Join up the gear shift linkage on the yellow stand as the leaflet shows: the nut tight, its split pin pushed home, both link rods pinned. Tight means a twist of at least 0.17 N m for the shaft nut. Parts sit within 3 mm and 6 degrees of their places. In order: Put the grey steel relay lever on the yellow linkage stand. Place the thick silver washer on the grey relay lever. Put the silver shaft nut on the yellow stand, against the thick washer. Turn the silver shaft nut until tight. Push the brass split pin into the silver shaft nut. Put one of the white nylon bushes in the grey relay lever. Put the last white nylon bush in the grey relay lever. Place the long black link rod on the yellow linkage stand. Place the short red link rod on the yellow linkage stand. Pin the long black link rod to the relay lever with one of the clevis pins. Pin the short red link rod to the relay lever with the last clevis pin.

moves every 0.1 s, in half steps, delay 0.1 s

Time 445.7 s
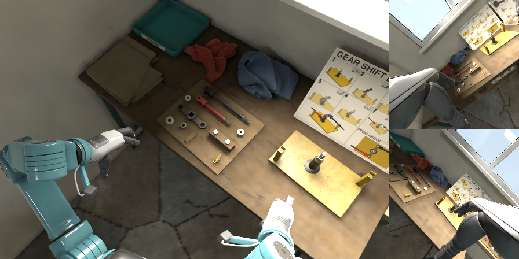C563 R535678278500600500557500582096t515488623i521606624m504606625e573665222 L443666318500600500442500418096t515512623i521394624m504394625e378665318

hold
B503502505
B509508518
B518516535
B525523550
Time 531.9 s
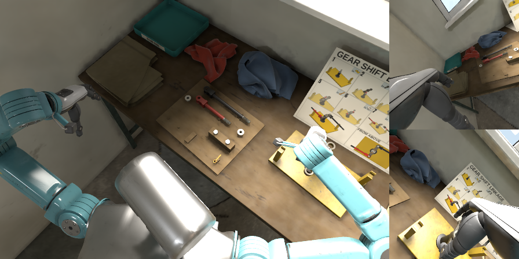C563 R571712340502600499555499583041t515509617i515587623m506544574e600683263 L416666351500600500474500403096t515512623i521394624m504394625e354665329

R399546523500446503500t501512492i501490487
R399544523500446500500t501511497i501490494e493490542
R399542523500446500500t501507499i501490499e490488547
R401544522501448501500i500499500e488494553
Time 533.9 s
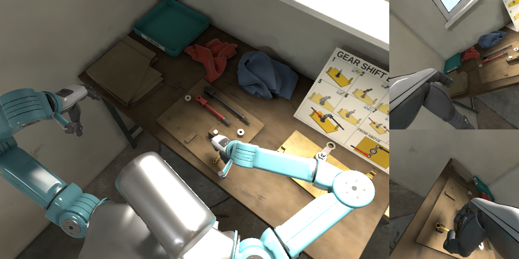C563 R510741348501600501448500586011t517528607i517565608m506544574e589684297 L416666351500600500474500403096t515512623i521394624m504394625e355665329

R478520480500492500500
R479518481500494500500
R485520487500494500500
R493520493
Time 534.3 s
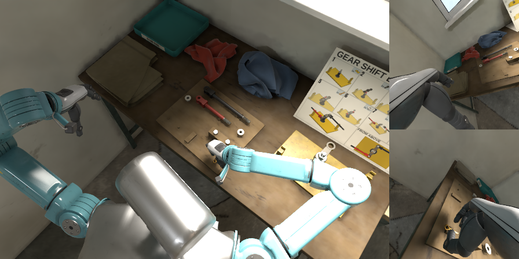C563 R505745345501600501444500583011t517528607i517565608m506544574e587686300 L416666351500600500474500403096t515512623i521394624m504394625e355665329

R498514496
hold
hold
hold
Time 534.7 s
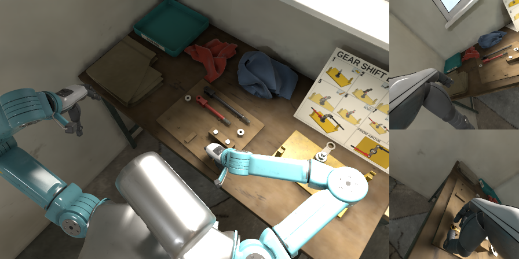C563 R505748344501600501443500582011t517528607i517565608m506544574e587687300 L416666351500600500474500403096t515512623i521394624m504394625e355665329

hold
hold
hold
R499500501
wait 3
Rt500505500i500495500
hold
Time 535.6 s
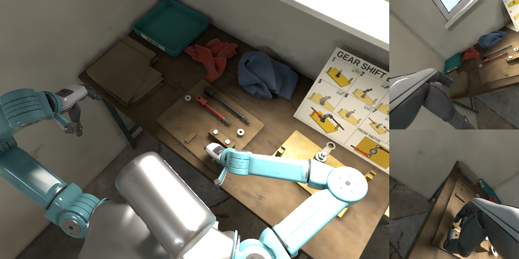C563 R505748344501600501443500582010t517529607i517565608m506544574e587687300 L416666351500600500474500403096t515512623i521394624m504394625e355665329

hold
Ri501495500
Rt500501500i500495500
Rt501502500i501495500
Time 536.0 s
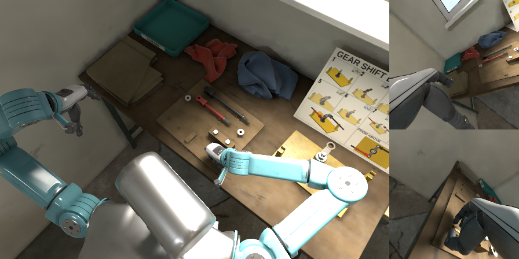C563 R505748344501600501443500582003t517533607i518559608m506544574e587687300 L416666351500600500474500403096t515512623i521394624m504394625e355665329

Rt500503500i500495500
Rt500499499i500499499
Rt500501498i500497498m500500499
Rt501504497i501496497m500500497
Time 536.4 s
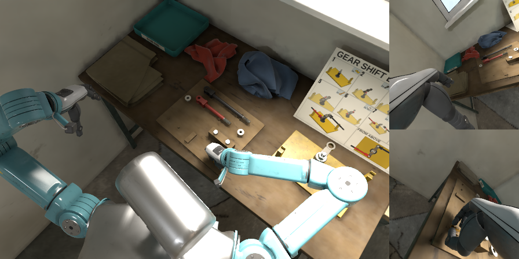C563 R505748344501600501443500582002t517533606i518557608m506544574e587687300 L416666351500600500474500403096t515512623i521394624m504394625e355665329

hold
Ri501496498m500500497
Rt500503499i500497499m500500497
Rt500502499i500498499m500500497
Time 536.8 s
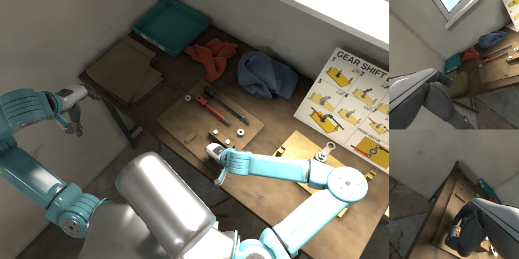C563 R505748344501600501443500582001t518534606i519556608m506544570e587687300 L416666351500600500474500403096t515512623i521394624m504394625e355665329

Rm500500497
hold
hold
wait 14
R501486501
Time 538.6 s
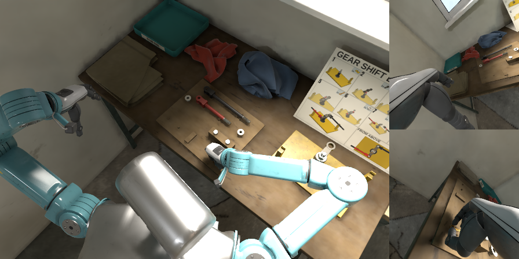C563 R505748344501600501443500582001t518534607i519556608m506544567e587687300 L416666351500600500474500403096t515512623i521394624m504394625e355665329

R504470501
R514460505
R526456507 L503502500
R539446505500502500500e520474456 L520508507500508500500
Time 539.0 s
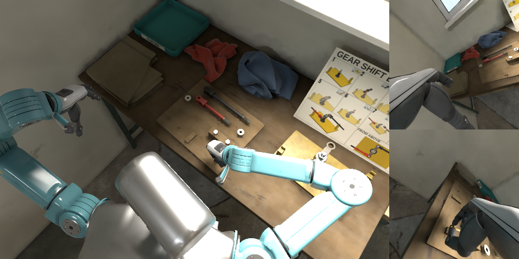C563 R508741345501600501443500582001t518534606i519557608m506544567e589684297 L416666351500600500474500403096t515512623i521394624m504394625e355665329

R548438497e523472443 L542518513500516500500
R556434485500504500500 L564528522500524500500
R558436477 L581538529500530500500
R558436477i500497499 L593544534500534500500
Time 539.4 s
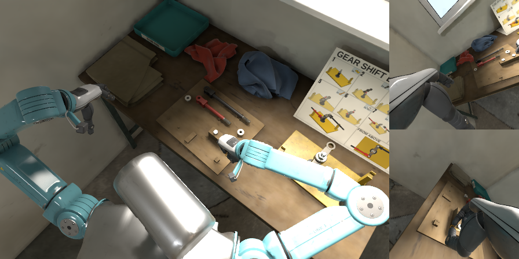C563 R518727342500600501445499584001t518534606i519556608m506544567e594679284 L428671355500600500460500409096t515512623i521394624m504394625e358664333

R563436481499502499500t500503499m500500499 L594546532500536500500
R570446482t500503498 L594546532501536499500
R577462483500504500500t500504498i501496498m500501498 L596544534501536499500
R583482485m500501498 L597542535500536497500
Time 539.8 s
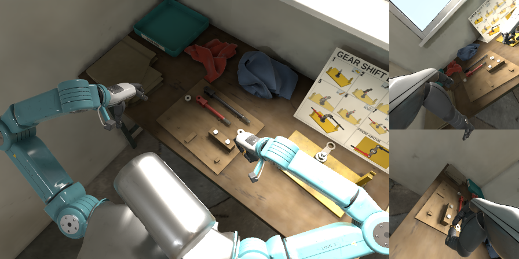C563 R532716338500600501446499584001t518534606i518556608m506544566e599682270 L448681362499600500438499422096t515512623i521394624m504394625e368666343

R587498483i501495497m500501497 L598536534500536497500
R588500482499502499500t501506497i501494497 L597534532501536499500
R589498480499504499500 L594534533501536499500e566512537
R589498480 L591538533500536500500e566516534
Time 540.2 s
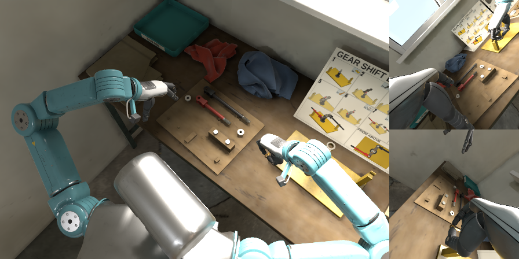C563 R551716335501600501448499585001t518534606i519556608m506545563e601689256 L468688369500600500420499440096t515512623i521394624m504394625e381668352

R590498483500502500500 L591540536500536500500e571520534
R591498482500504500500 L593538534501536499500
R591504479 L594540533501536499500
R588506479499502499500 L596542537501536499500
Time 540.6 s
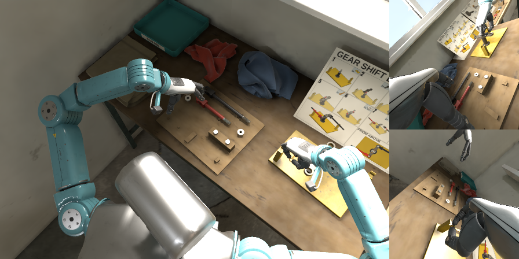C563 R569715330500600501450499586001t518534606i519556608m506545563e600694247 L487696376499600500407499463096t515512623i521394624m504394625e398673359

R580506482499502499500t500505498 L597542538501536499500
R560514486 L600542532501534499500
R539524492500502497500i501495497 L601542531501534499500
R520520496t500503498i500497498 L597540532501534499500
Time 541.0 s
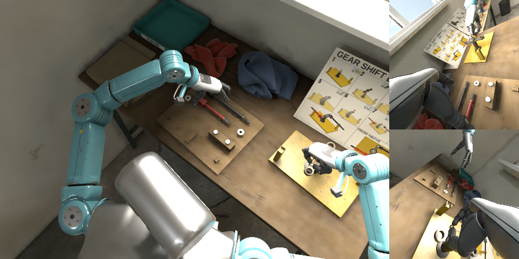C563 R582719327501600501451500587002t517534607i519556608m506545563e600697242 L507705383499600500401499488096t515512623i521394624m504394625e420680361

Rm500499502 L590536531501532499500
R500500500500502500500t500503499m500499503 L572532524501528499500e613504463
Rm500499503e501504501 L556526518501522499500e598494456
Rm500500503 L532514509
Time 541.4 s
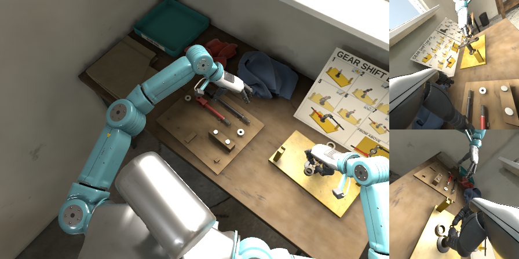C563 R583719327501600501452500587001t517534607i518556608m506544566e599697241 L523712388500600499400500508096t515512623i521394624m504394625e443682354

L513504503503504500500
L500498503
L500498500500500500500
hold
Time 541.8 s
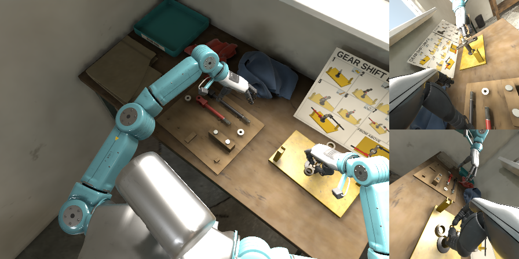C563 R583719327501600501452500587001t517534607i519556608m506544567e599698242 L525713388500600500401500510096t515512623i521394624m504394625e446682353

L500500500
hold
hold
hold
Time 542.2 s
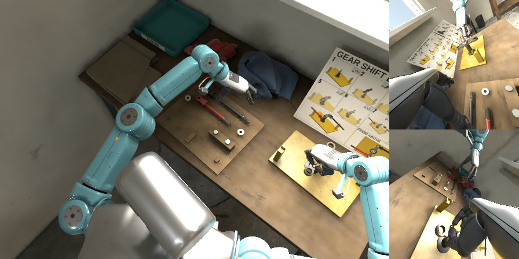C563 R583719327501600501452500587001t517534607i519556608m506544567e599698242 L525713388500600500401500510096t515512623i521394624m504394625e446682353

R501500501496496507500
R503500505492494515500
R505500507490494518500
R503500505490494515500
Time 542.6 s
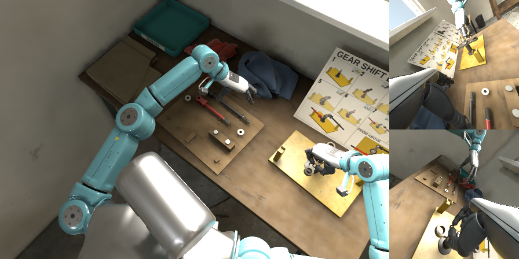C563 R583719328495600497449500586001t517534607i519556608m506544567e600697243 L525713388500600500401500510096t515512623i521394624m504394625e446682353

R500500503494496510500
hold
R500500500
hold
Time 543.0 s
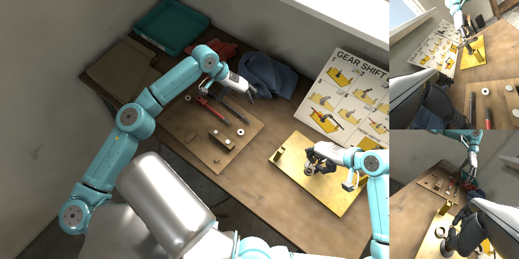C563 R583719328489599493447500585001t517534607i519556608m506544567e600696246 L525713388500600500401500510096t515512623i521394624m504394625e446682353

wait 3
R500500500503500497500
R501502501505502491500
R503502503505502491500
hold
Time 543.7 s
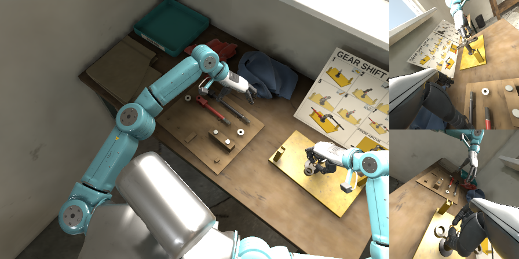C563 R584720329493600496448500585001t517534607i519556608m506544567e600696245 L525713388500600500401500510096t515512623i521394624m504394625e446682353

R503500503
R503500503
R503500503
hold
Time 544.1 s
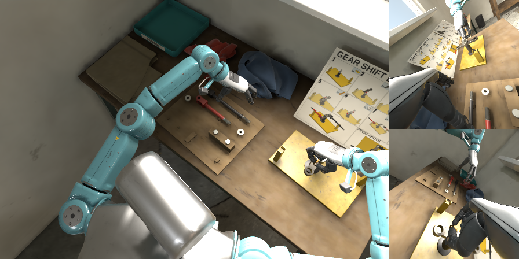C563 R585720329493600496448500585001t517534607i519556608m506544567e600696245 L525713388500600500401500510096t515512623i521394624m504394625e446682353

R503500503
hold
R502498504
R502500504
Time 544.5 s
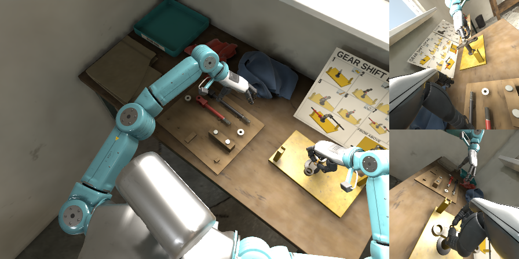C563 R585720330493600496448500585001t517534607i519556608m506544567e600696246 L525713388500600500401500510096t515512623i521394624m504394625e446682353

hold
hold
hold
hold
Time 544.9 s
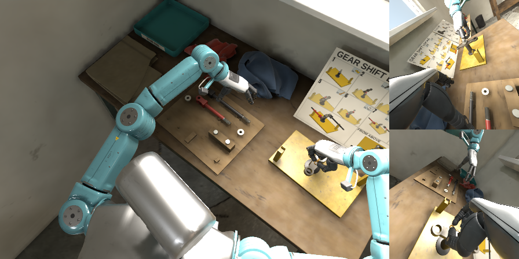C563 R585720330493600496448500585001t517534607i519556608m506544567e600695246 L525713388500600500401500510096t515512623i521394624m504394625e446682353

hold
hold
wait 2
R501498501
R504498504
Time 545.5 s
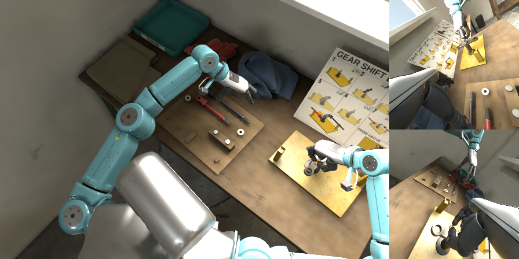C563 R585720330493600496448500585001t517534607i519556608m506544567e600695246 L525713388500600500401500510096t515512623i521394624m504394625e446682353

R506498505
R507500507t501503498i501498500
R507500507
R509502505
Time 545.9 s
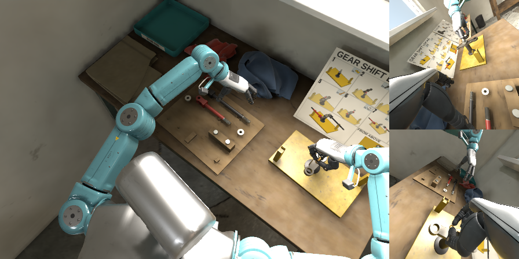C563 R587719331493600496448500585001t518534606i519556609m506544567e600695247 L525713388500600500401500510096t515512623i521394624m504394625e446682353

R507502507
R507502507
R506500508
R506502508
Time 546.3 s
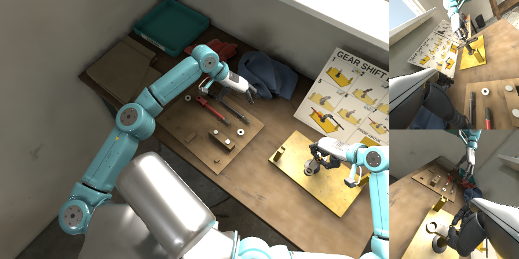C563 R588720333493600496448500585001t518535606i519556609m506544567e601694249 L525713388500600500401500510096t515512623i521394624m504394625e446682353

R508502509
R509500508i500497498
hold
R503502503t499502500
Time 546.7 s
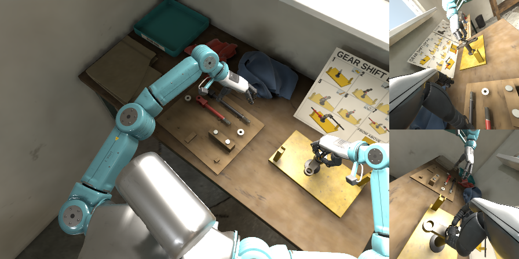C563 R590720334493600496448500585000t519535606i519555608m506544567e601694250 L525713388500600500401500510096t515512623i521394624m504394625e446682353

Ri500498499
hold
R501502501t499503499i500497499
Ri500498499m500500499e500512503 L497498500500498500500e489506509
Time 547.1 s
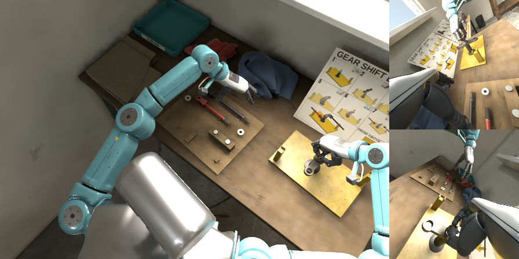C563 R590720334493600496448500585000t518535606i519554608m506544567e601694250 L524713388500600500401500510096t515512623i521394624m504394625e446682353

Rt500501500i500499500m500500499 L481492497500492500500e453500526
Rt501498500i500501500m500500501 L461484490500486500500e417490536
Rt501496501i500502500m500500501 L435470477500476500500
R501498499t500496501i500503500 L419466465500470500500
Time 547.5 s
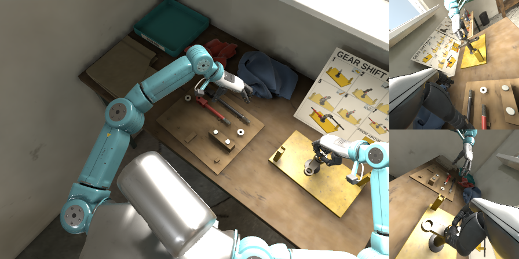C563 R590720334493600496448500585000t518536605i519554608m506544567e601695251 L519710387500600500400500503096t515512623i521394624m504394625e438681357

R501486499t500496501i500504500 L407464463500466500500
R500472500501500499500t499494501i499508500m500500502 L403464462497466500500
R497460500502500494500t499493500i499510500m500499503 L403460465497464500500e390460488
R496456502505500491500t499496500m500500505 L406458467499464501500e402458478
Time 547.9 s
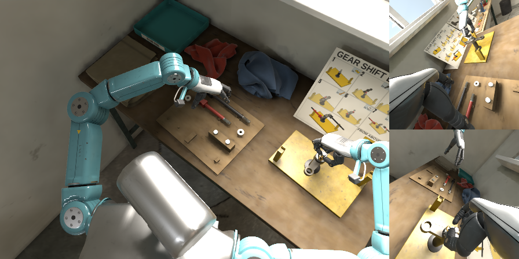C563 R590715334495600497448500585009t518529606i518562608m506544569e601694252 L498702379500600500403501475096t515512623i521394624m504394625e406673360

R497458500506500490500i499504500m500500504 L406458467499464501500e409464473
R499468499505500491500m500500503 L406462467499466501500e413470468
R499478499502500494500m500500502 L404458466499466501500e416472463
L403456465499464501500e422474458
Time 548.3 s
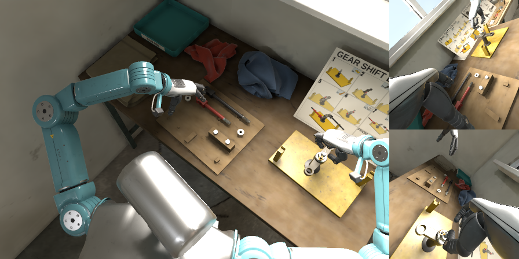C563 R590708334501600501448500585012t517528606i517566608m506543573e601693252 L478693372500600501413501451096t515512623i521394624m504394625e387666353

R501500501 L404456466499464501500e426478456
L407454466499464501500e433480454
L406454465499464501500e438484453
L406458467499464501500e442492451
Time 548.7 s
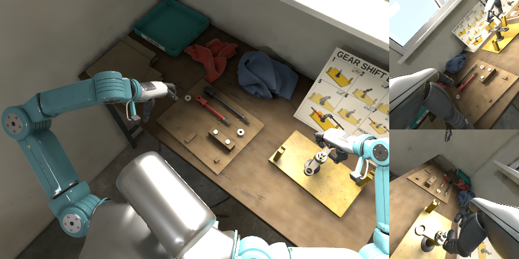C563 R590708334501600500448500585012t517528606i517567608m506543574e601692253 L458684365501600501428501430096t515512623i521394624m504394625e373663344

L406458470499466501500e448500456
L405458469499466501500e452502460
L403456468499464501500e457506467
L403458468499464501500e464510471
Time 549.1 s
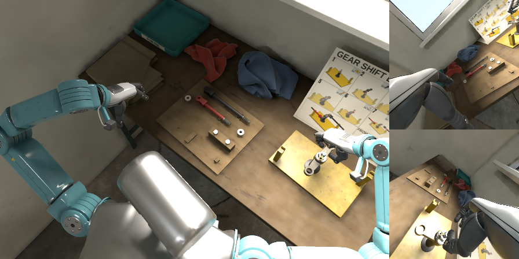C563 R590707334501600501448500585012t517528606i517567608m506543574e601692253 L439676358501600500448501414096t515512623i521394624m504394625e362663335

L405460472499464501500
L411460474499466501500
L426464472499474501500
L445474478500480503500
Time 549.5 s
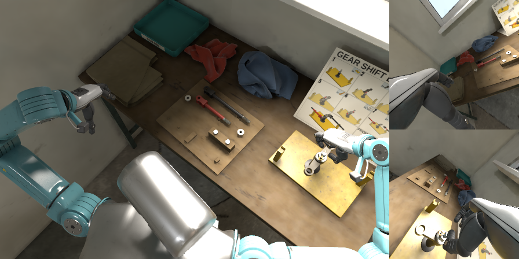C563 R590708334501600500448500585012t517528606i517567608m506543574e601693253 L421668353501600500470501405096t515512623i521394624m504394625e355665329

L470488489
L490494496499496501500
L499498499
hold
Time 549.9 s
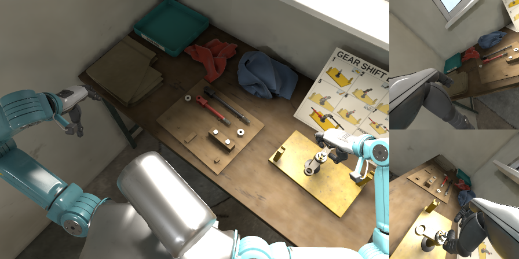C563 R590708334501600500448500585012t517528606i517567608m506543574e601693253 L417666351501600500475500403096t515512623i521394624m504394625e354665328

hold
R491514492500486500500t500505500i500495500
R483530483500472500500
R483542480500468500500
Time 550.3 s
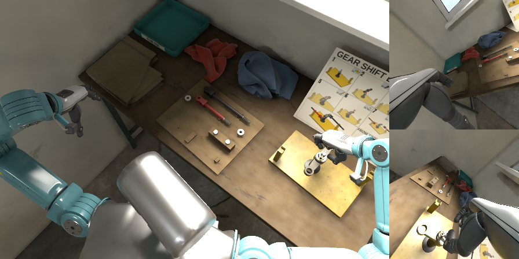C563 R588711333501600500440500580008t517531606i518563608m506543574e601694252 L417666351500600500474500403096t515512623i521394624m504394625e354665328

R486546485500472500500i501495500
R491546492500484500500t500501500i501495500
R497540497t500501500i501495500
R499524499500498500500t500502500i500495500
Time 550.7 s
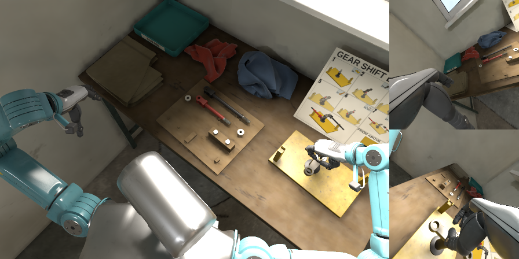C563 R586719331501600501431500572003t518533606i519559608m506544574e601696250 L417666351500600500474500403096t515512623i521394624m504394625e355665328

Rt500503500i500495500
R500500500t500503500i500495500
Rt500503500i501495500
Rt500503500
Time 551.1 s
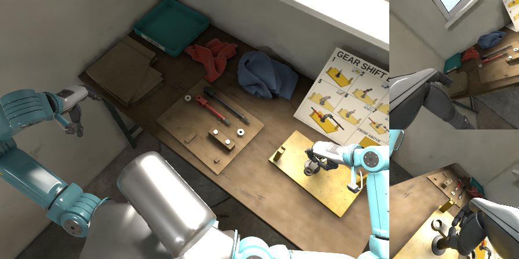C563 R586721331501600501430500572000t518536606i519553608m506544574e601696249 L417666351500600500474500403096t515512623i521394624m504394625e355665328

Rt500503500
Rt500504500
R501500501t500504500
R504502504t500505499
R506502505t500502498i500497498m500500499
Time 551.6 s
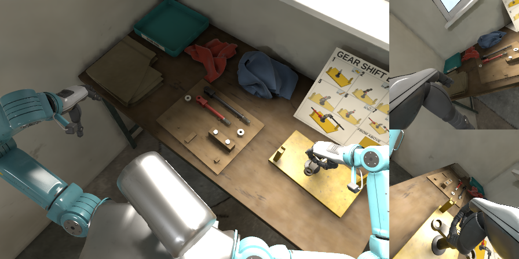C563 R586721331501600501430500572000t517540607i519552609m506544574e601696249 L417666351500600500474500403096t515512623i521394624m504394625e355665328

R509502505t500502498m500500497
R507502504t501502498
Rm500500497
Rm500500497
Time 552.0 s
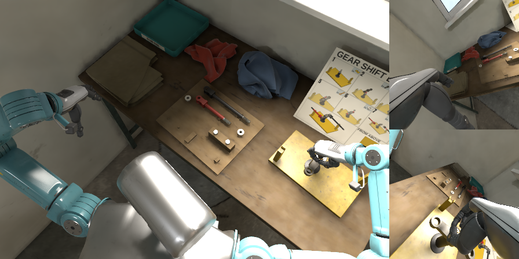C563 R588721332501600501430500572000t517540606i519551608m506544571e601696250 L417666351500600500474500403096t515512623i521394624m504394625e355665328

Rm500500497
Rm500500497
R500496500
R496484496t500498500i500502499m500499500
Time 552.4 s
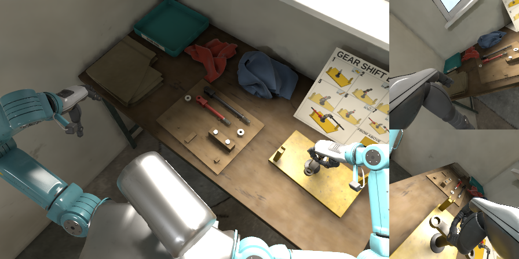C563 R588721332501600501430500572000t518540606i519551608m506544568e601696250 L417666351500600500474500403096t515512623i521394624m504394625e355665328

R493470496t500491501i499512500m500500502
R497458500t499488500i498517500m500501504
R505454510t499488500i498516500m500501504
R512458516t500491500m500500505e499478526
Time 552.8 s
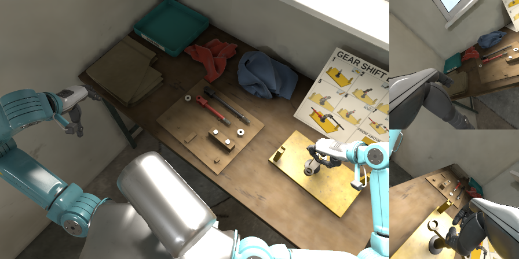C563 R587715331501600501430500572008t517531607i518564608m506544570e601694253 L417666351500600500474500403096t515512623i521394624m504394625e355665328

R517466520t500495500e499478526
R512480513i500501500e500486516
Re500496506
hold
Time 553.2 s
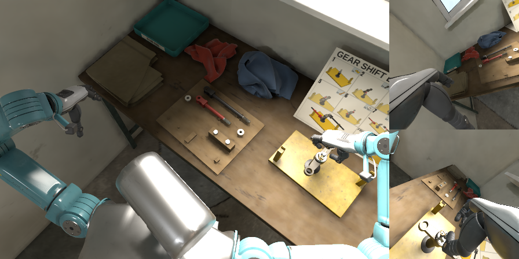C563 R590709335501600501430500572017t517524606i517570608m506544574e601691256 L417666351500600500474500403096t515512623i521394624m504394625e354664327

hold
hold
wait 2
R479498511500506500500t499497500i499503500
R458498527500514500500
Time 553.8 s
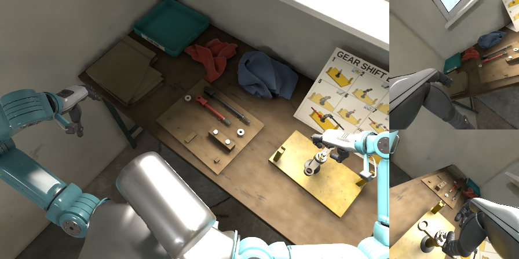C563 R590709335501600501430500572017t517524606i517570608m506544574e601691257 L417666351500600500474500403096t515512623i521394624m504394625e354664327

R436498542500522500500
R424498556500528500500t500499500
R415502563501530501500e495476539 Le501500499
R412508566501530501500e491470546
